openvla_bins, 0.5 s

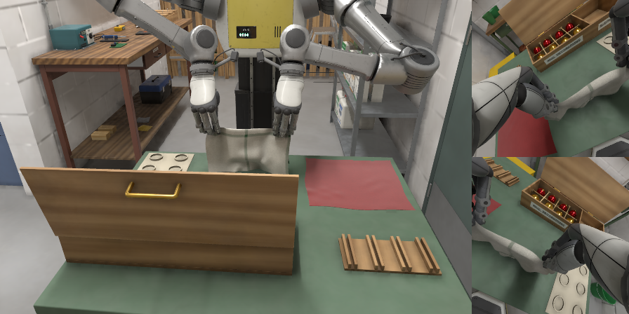R -59 -77 1014, 14 78 62, -10 63 -77, 0, tips 17 43 135, 26 53 135, 7 53 136, -11 52 132. L 118 -71 994, -3 77 64, 10 -63 77, 0, tips 17 -41 135, 26 -52 135, 8 -55 137, -11 -51 132. Base. Camera 539, -3 -88 -47

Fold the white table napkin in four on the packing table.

129 114 131 129 128 128 1 128 128 128 128 128 128 128 128 128 128 128 128 129 114 131 128 128 128 0 128 128 128 128 128 128 128 128 128 128 128 128 128 128 128
